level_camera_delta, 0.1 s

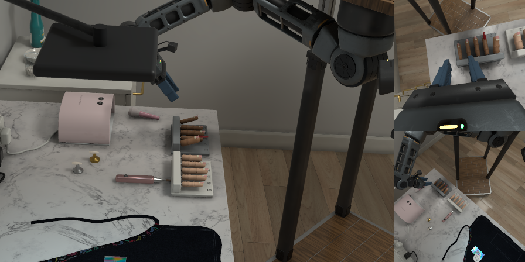R -12 904 1778, 59 81 1, 2 -1 -100, 42. Camera 1036, 3 50 86, 100 -7 0

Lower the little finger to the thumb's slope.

done
